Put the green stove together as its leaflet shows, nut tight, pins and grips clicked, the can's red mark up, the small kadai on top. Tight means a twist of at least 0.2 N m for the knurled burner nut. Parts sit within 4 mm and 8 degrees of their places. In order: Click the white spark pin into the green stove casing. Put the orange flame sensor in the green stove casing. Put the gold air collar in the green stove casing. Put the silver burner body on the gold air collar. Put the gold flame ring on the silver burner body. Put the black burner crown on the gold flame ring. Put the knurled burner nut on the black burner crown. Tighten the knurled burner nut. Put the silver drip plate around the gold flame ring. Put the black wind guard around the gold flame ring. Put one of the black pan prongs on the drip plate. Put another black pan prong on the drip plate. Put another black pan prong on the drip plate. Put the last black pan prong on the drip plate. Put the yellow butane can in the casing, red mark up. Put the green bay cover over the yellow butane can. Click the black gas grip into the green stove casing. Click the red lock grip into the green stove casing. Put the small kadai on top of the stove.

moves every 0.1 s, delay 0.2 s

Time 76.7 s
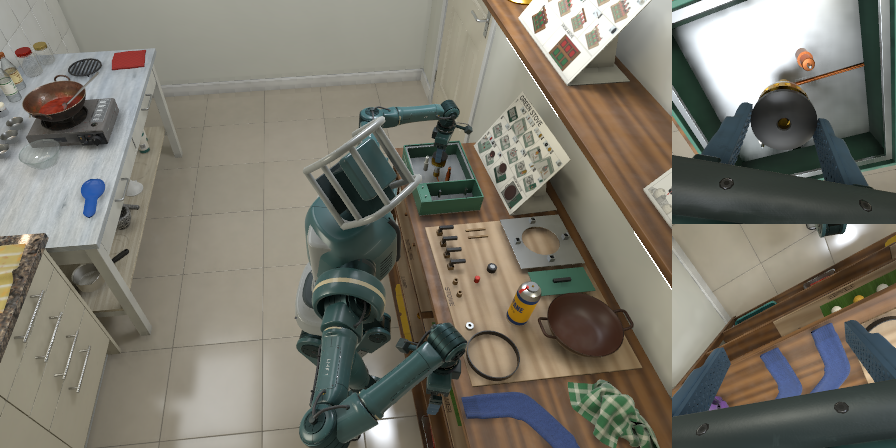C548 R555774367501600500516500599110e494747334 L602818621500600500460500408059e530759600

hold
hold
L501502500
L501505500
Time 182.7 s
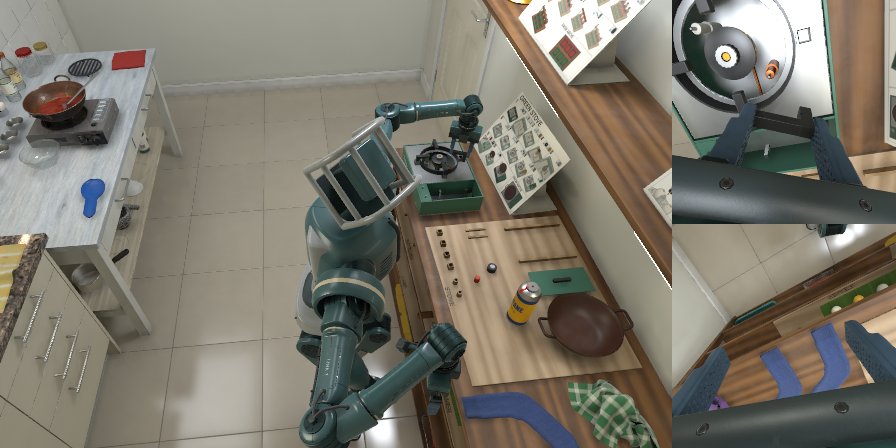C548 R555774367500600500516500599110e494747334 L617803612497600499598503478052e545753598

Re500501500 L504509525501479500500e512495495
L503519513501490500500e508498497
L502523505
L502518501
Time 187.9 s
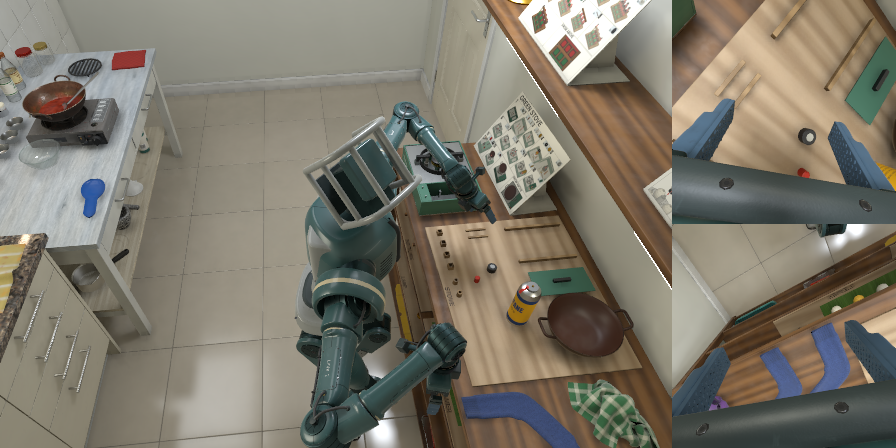C548 R555774367500600500516500599110e494747334 L624804523558582503544472414090e564747590

L506501443515514481500
L505499443517514480500e557501436
L504498442518513480500e552501426
L504498442518511479500e543507421
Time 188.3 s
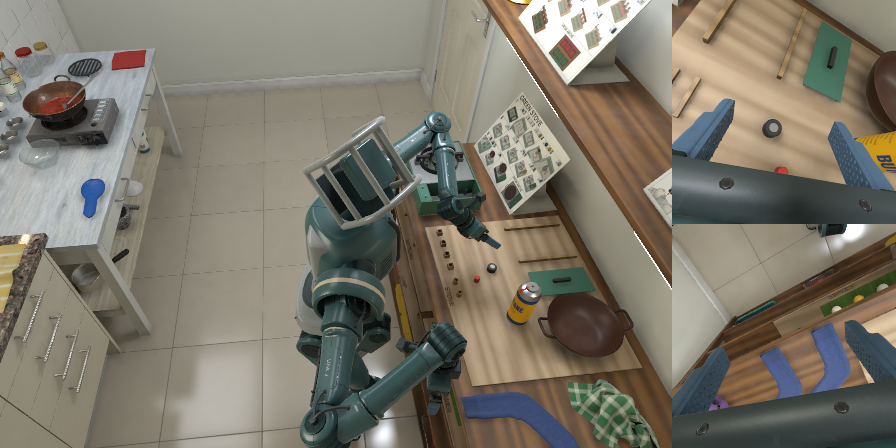C548 R555774367500600500516500599110e494748334 L626805499578562504518484403090e588747568

L504499441514508479500e533505413
L504500440510505478500e522498405
L504498439506502476500e510494399
L502500441503501476500e497500402
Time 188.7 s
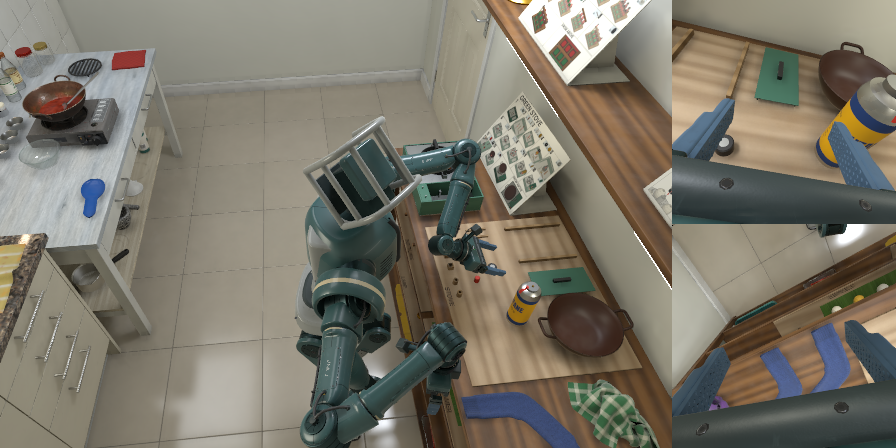C548 R555774367500600500516500599110e494747334 L628804475594535505505501400090e602747532

L501504447499500478500e487505413
L500509456498500482500e482512429
Re499498500 L499514473498500489500e486517458
L499517490e494517483
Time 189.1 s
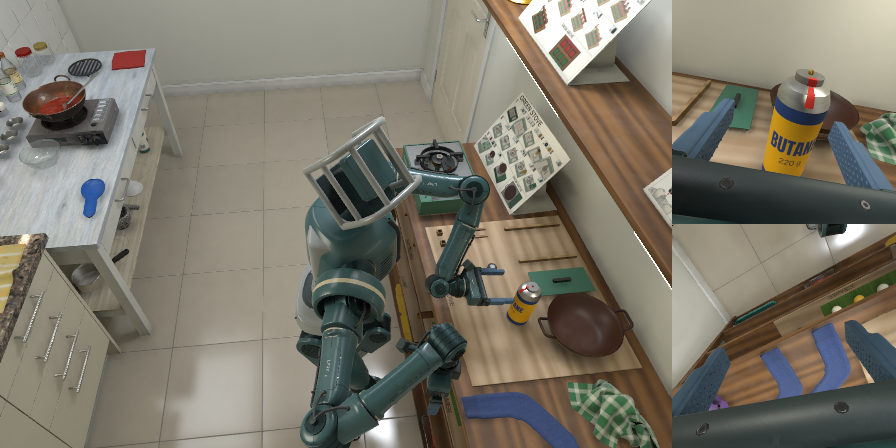C548 R555774367500600500516500599110e495748333 L628806453600503505505500400090e598750496

L500513500
hold
hold
hold
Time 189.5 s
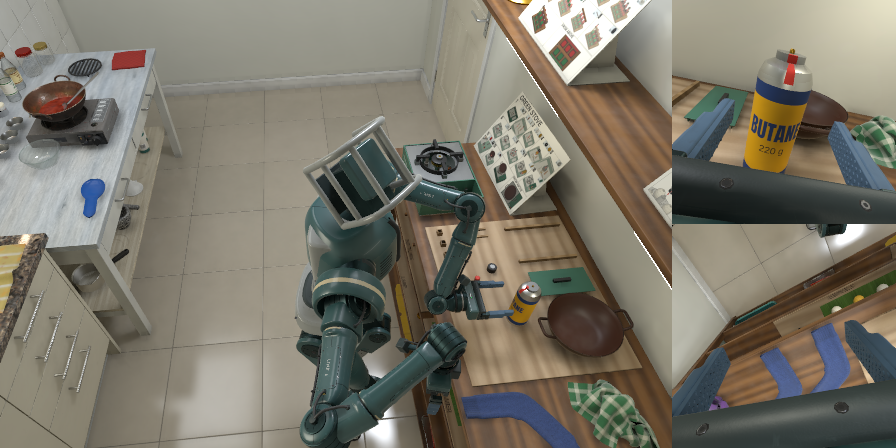C548 R555774367500600500516500599110e494747334 L628811451600500505505499400090e596754492

L500500500
hold
L502503500500499500500
L506507501500498500500
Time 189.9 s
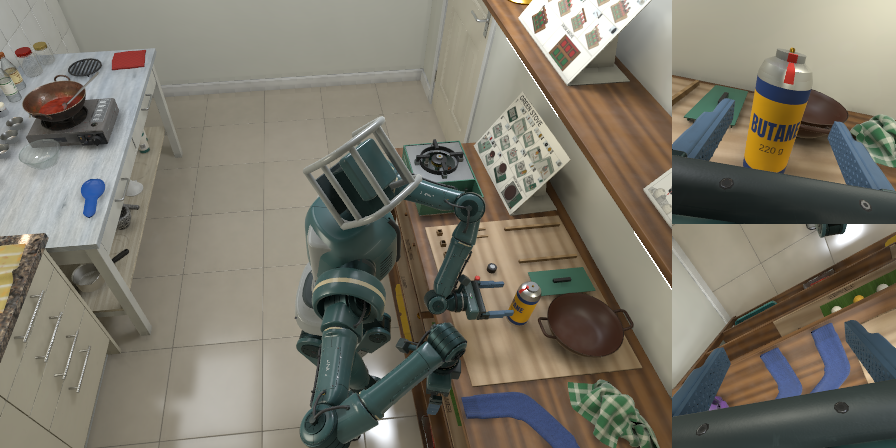C548 R555774367500600500516500599110e494747334 L628811451600500505505499400090e596754492

L511512502500497500500
L514515503500496500500
L515515502500496500500
L515510501
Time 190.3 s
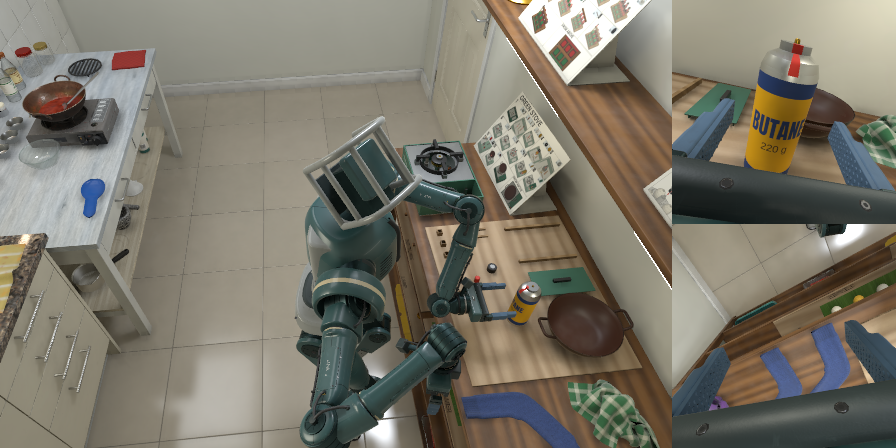C548 R555774367500600500516500599110e494747334 L632815451600500509509499400090e596758492

L515506501500499500500
L515504502
L515503503500500500486
L515502503
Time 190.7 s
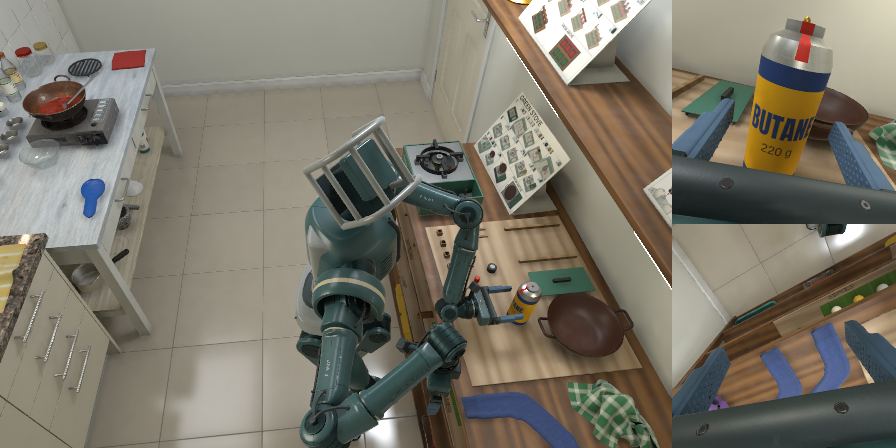C548 R555774367500600500516500599110e494747334 L638818452599500512512499401090e596761492

L511502503
L505501501
L501500500
hold
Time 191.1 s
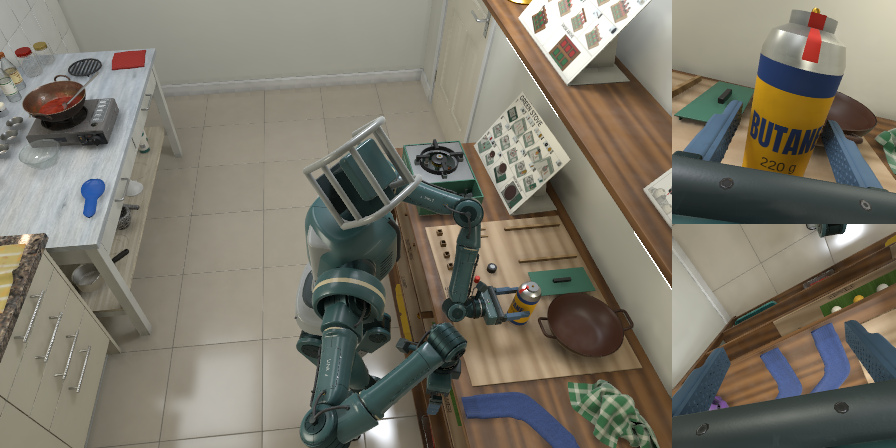C548 R555774367500600500516500599110e494747334 L643819453599500512512499401076e596761493

L500500500500500500481
hold
hold
hold
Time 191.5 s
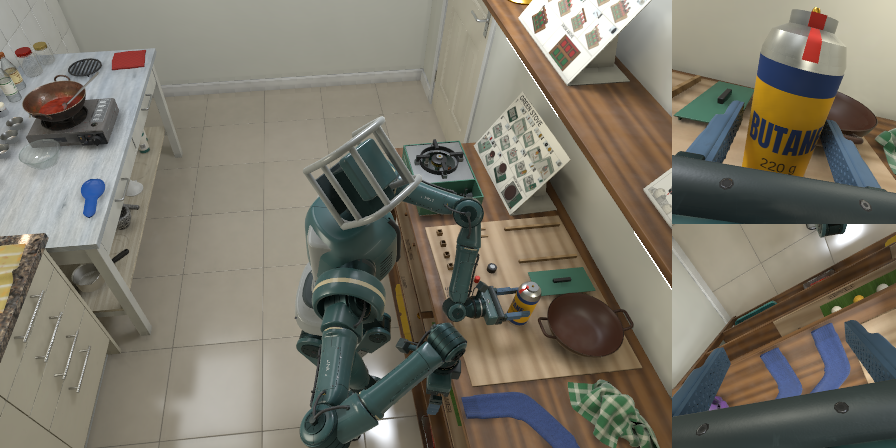C548 R555774367500600500516500599110e494747334 L643819453599500512512499401066e596761493

hold
hold
hold
hold
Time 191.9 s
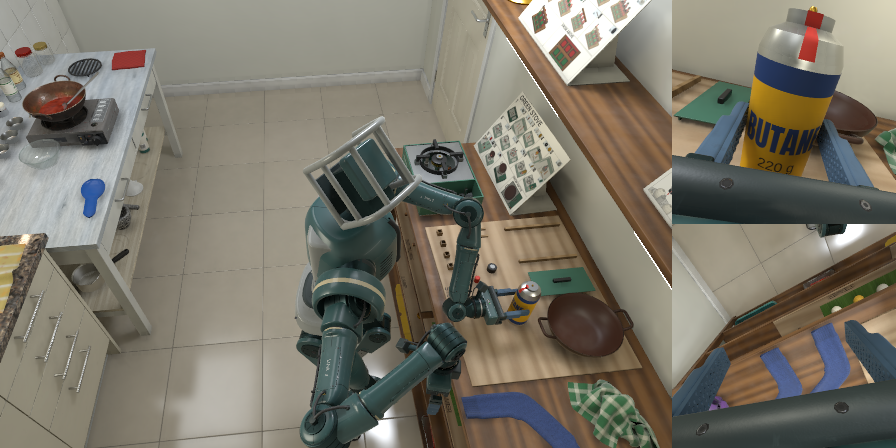C548 R555774367500600500516500599110e494747334 L643819453599500512512499401065e596761493

L500497500
L499491500
L500485500
L500481500
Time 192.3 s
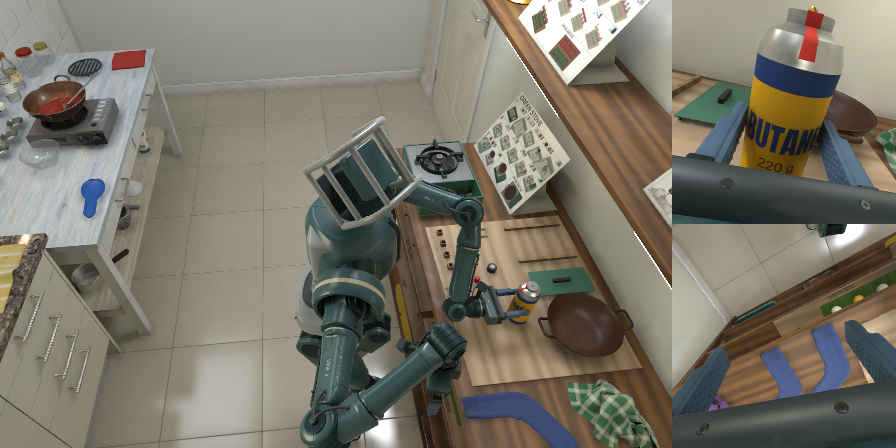C548 R555774367500600500516500599110e494747334 L643818453599500512512499401065e596760494

L501481500
L501482500
L501487500
hold
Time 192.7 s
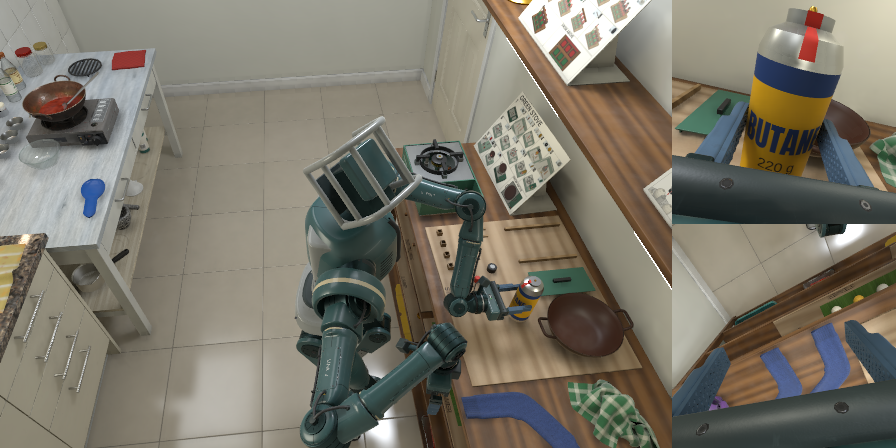C548 R555774367500600500516500599110e494747334 L643811453599500512512499401065e597754495

L500498500
hold
hold
hold
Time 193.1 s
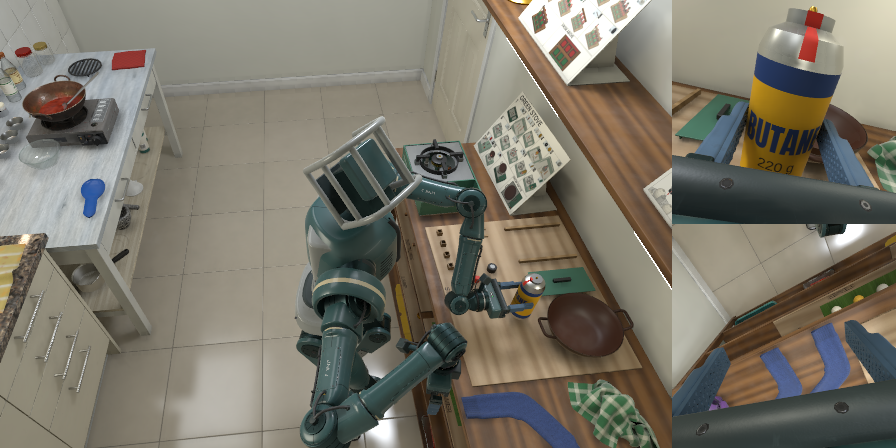C548 R555774367500600500516500599110e494747334 L643809453599500512512499401065e597753496

L499492502501500499500
L499485505503500501500
L497487512511501505500e501475507
L495494519520502509500
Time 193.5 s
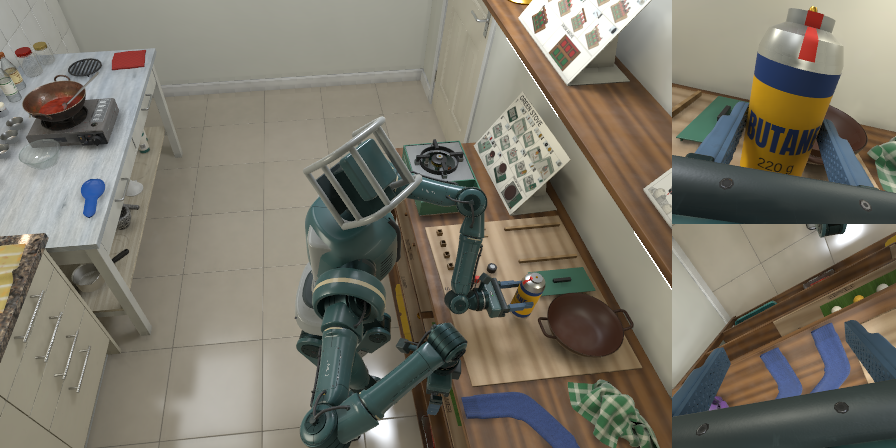C548 R555774367500600500516500599110e494747334 L643806454599500512512501401065e598750497

L494498525527502512500
L494499528529502513500
L494498531529503514500
L493497532528505514500
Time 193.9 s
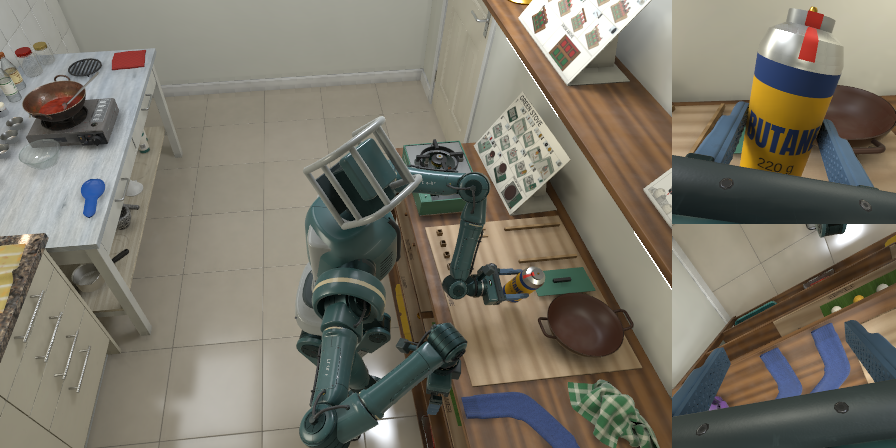C548 R555774367500600500516500599110e494747334 L641805463599512511505536407065e598738501

L493496533527506514500
L492497534528507515500e493469524
L492498535527508515500e496476537
L491499537526510516500e498486552
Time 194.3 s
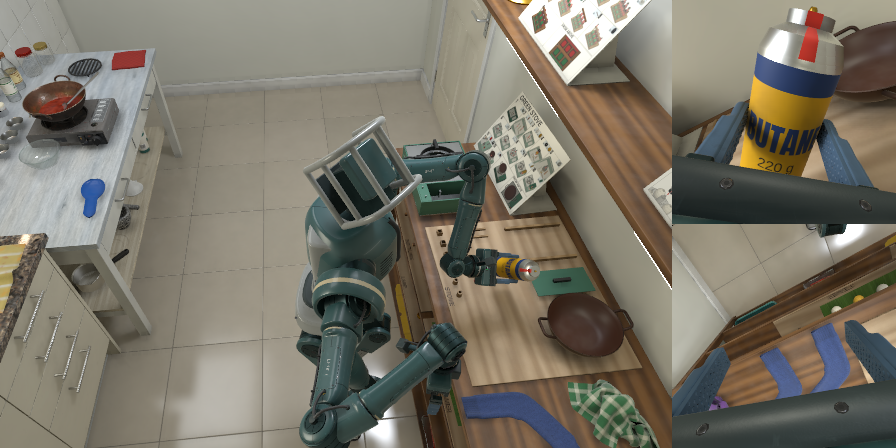C548 R555774367500600500516500599110e494747334 L638804477595528510487570429065e596725510

L491499539525512516500e496490562
L490499541525513517500e490491567
L490499543523513518500e482492569
L489499546522514519500e473496574
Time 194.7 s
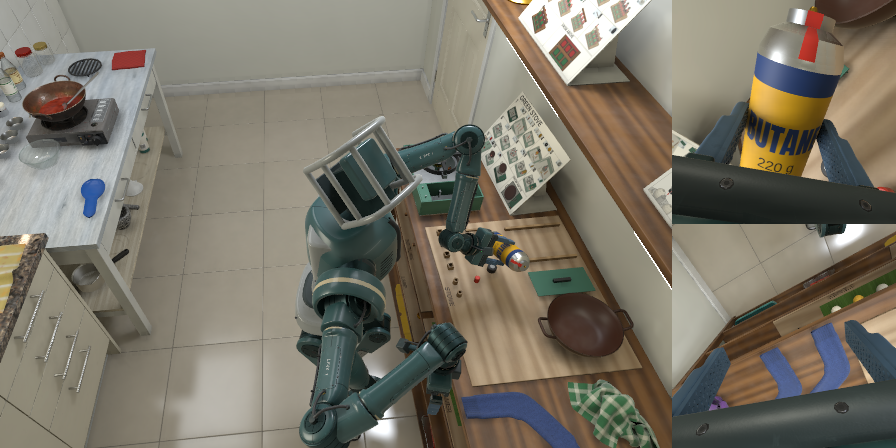C548 R555774368500600500516500599110e494747334 L634804493588547509459584463065e594720534

L487498549520515519500e464506582
L486498551518516520500e454518585
L487499549517518519500e449528576
L488500545517520518500e448533564
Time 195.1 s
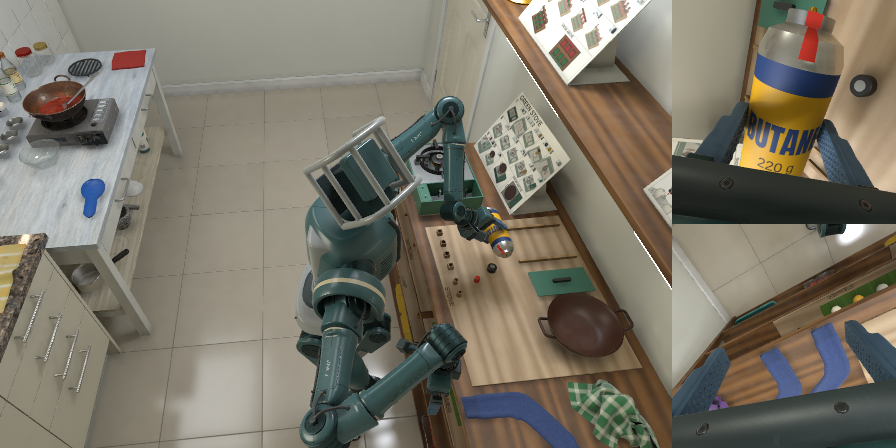C548 R555774367500600500516500599110e494747334 L629804513573567508433574498065e580722568

L488500543516522516500e448537551
L488499544515522516500e450539540
L488500544514523516500e454543531
L488500543513523517500e462544522
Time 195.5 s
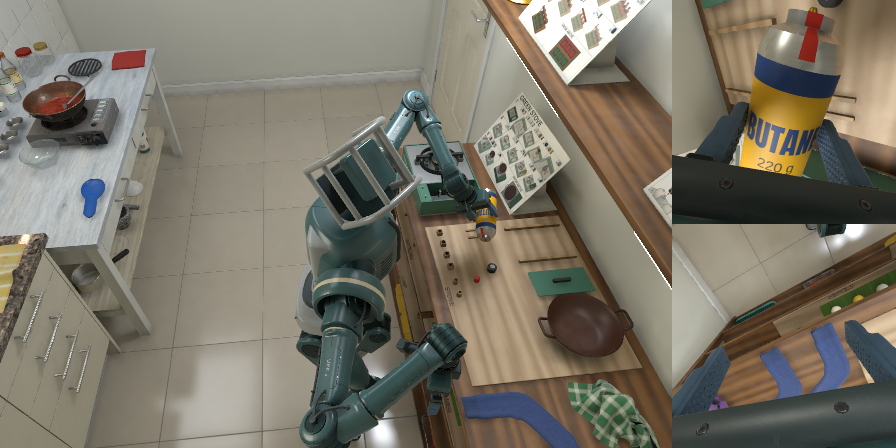C548 R555774367500600500516500599110e494747334 L624804532557582505422552535065e558737591

L487500544512525517500e467540515
L487501546511526517500
L488501546509526517500
L489501545508527516500
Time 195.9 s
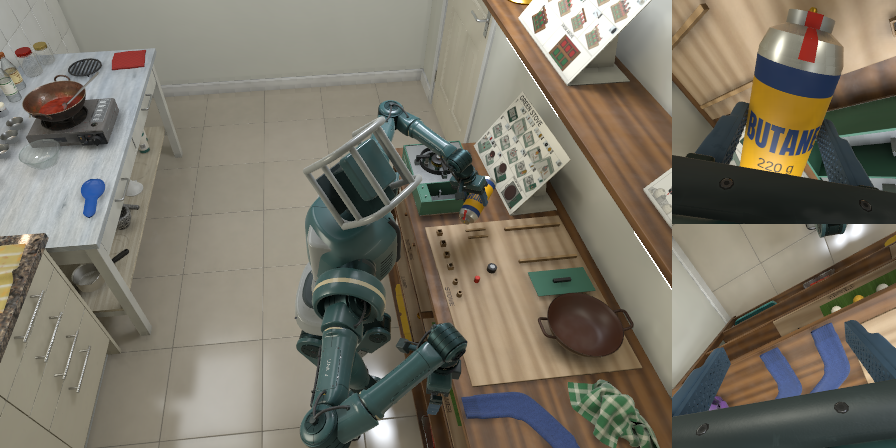C548 R555774367500600500516500599110e494747334 L619804550537593502431526568065e543753599

L488500544506528516500e491505502
Re499499500 L487499543505528515500
L487499541504528514490
L488500539503529514500
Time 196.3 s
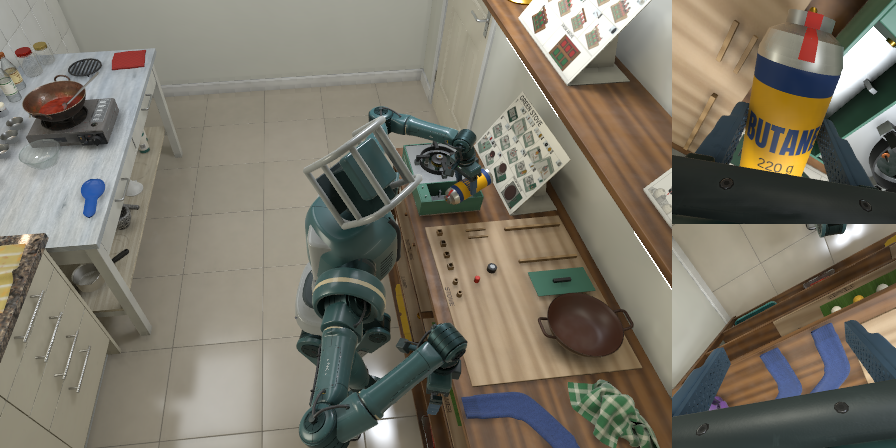C548 R555774368500600500516500599110e493746334 L614805568516599499460507591065e538757599

L492506529502521511500
L495517517502511506500
L498522507
L501519502
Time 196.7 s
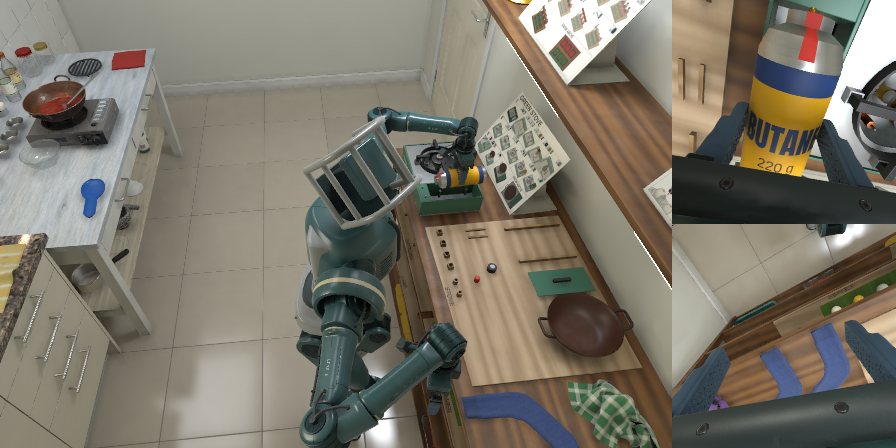C548 R555774367500600500516500599110e494747334 L610808580500600499488501599065e538758599

L502511500
hold
hold
hold
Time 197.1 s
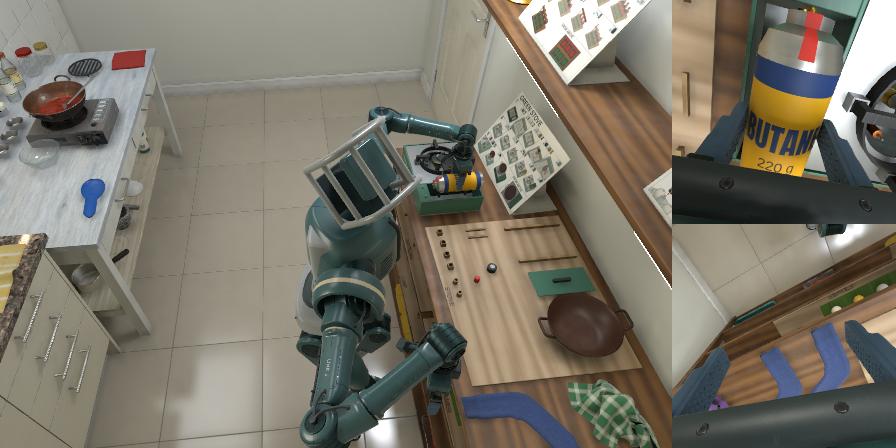C548 R555774367500600500516500599110e494747334 L611814580500600500489500599065e538757599

L498503500
L496507499500501500500
L497512499
L499514499
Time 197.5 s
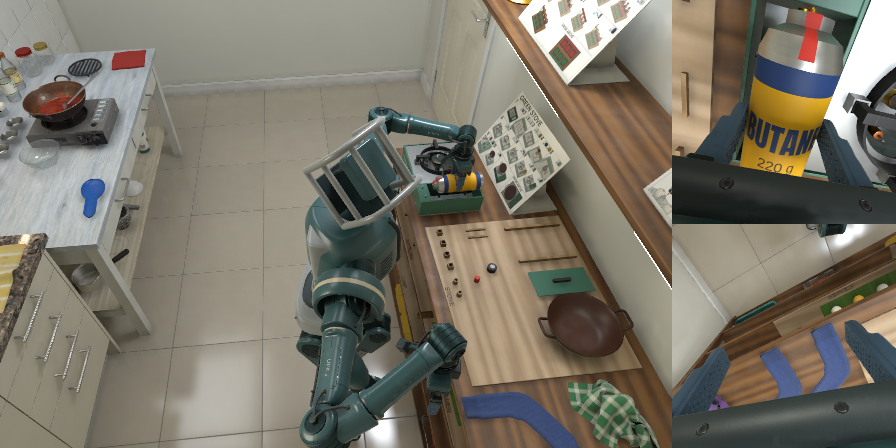C548 R555774367500600500516500599110e494747334 L610816580500600500489500599065e537758600

L500515500
L499513500
L499507500
L500502500
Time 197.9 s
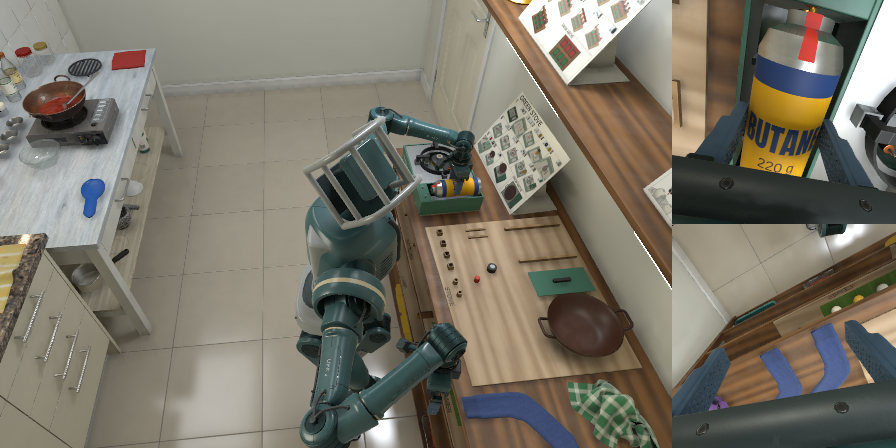C548 R555774367500600500516500599110e494747334 L610822580500600500489500599065e538758599

hold
hold
L501501500
L502504501500499500500
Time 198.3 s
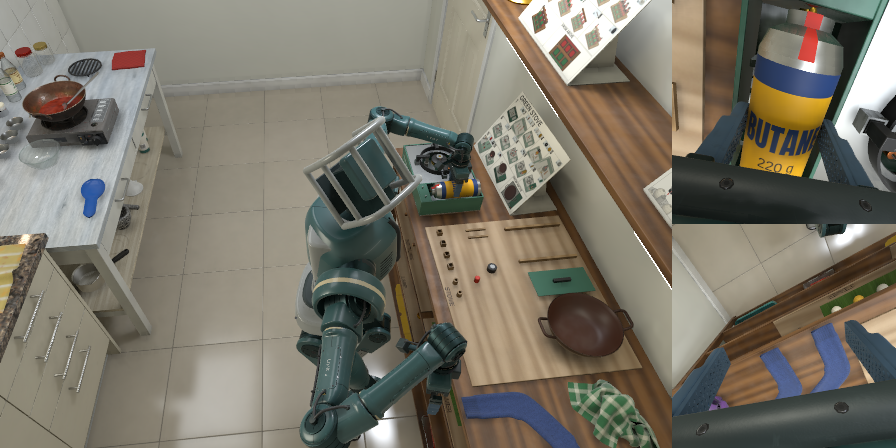C548 R555774367500600500516500599110e494747334 L610823580500600500489500599065e538758599

L502506501
L501506500
hold
hold
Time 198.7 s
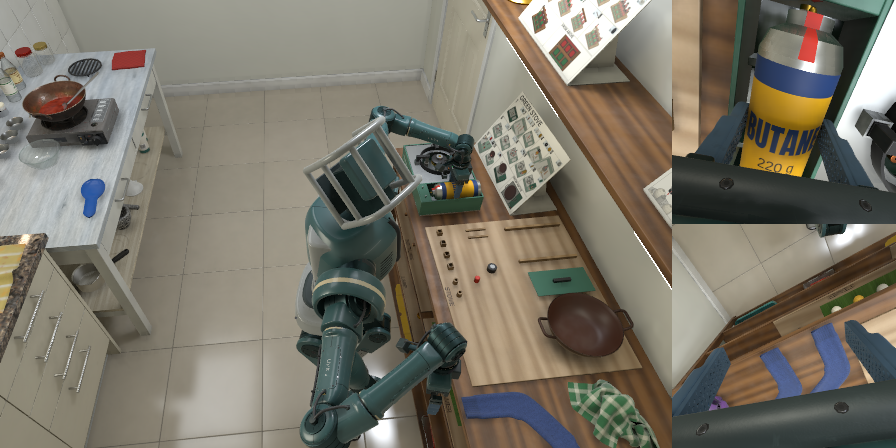C548 R555774367500600500516500599110e494747334 L610826581500600500488500599065e539757599

hold
L500505500
L500511499
L500512499
